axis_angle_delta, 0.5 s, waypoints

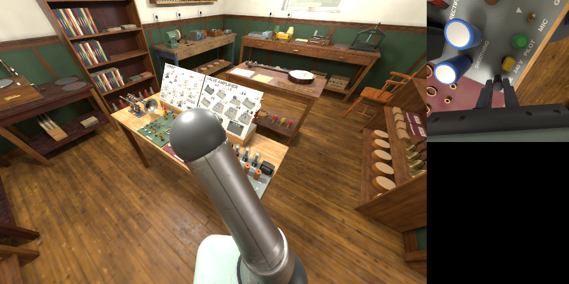R 481 212 95, 0 0 -100, -100 2 0, 18. Head 5 46. Camera 12 156 718, 70 6 -72, 8 -100 0

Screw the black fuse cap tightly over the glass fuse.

position: 0.1 0.0 -0.2; rotation: 0.00 0.01 -1.00 12.5; gripper: 1.5
head: -0.1 0.0
